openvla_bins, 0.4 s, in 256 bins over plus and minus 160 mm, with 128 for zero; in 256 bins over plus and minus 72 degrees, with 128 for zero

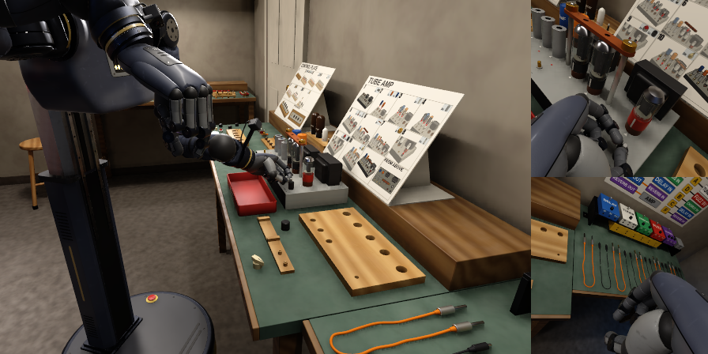R -108 -41 460, 0 93 38, 96 11 -27, 6, tips 15 32 124, 15 62 125, 6 43 74, -10 40 66, -21 39 60. L 72 13 946, 75 67 -1, -28 31 -91, 0, tips 18 -36 107, 19 -55 108, 7 -44 67, -10 -41 60, -22 -41 54. Base. Camera 450, 0 -92 -38

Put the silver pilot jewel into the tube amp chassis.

128 128 128 128 128 128 17 128 128 128 128 128 128 128 128 128 128 128 128 128 128 128 128 128 128 128 128 128 21 128 131 128 128 123 128 128 129 133 128 128 131 128 128 131 128 128 128
